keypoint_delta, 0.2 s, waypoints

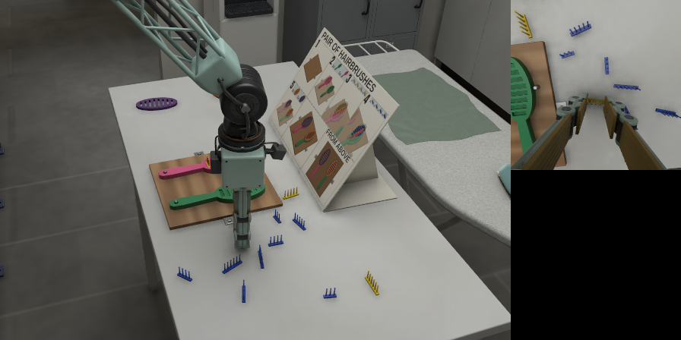R -19 867 933, 0 100 0, 7 0 -100, 33. Base. Camera 1779, 1 60 80, 100 -1 0

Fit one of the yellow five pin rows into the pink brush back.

R500493500502500467498500533 B500500500
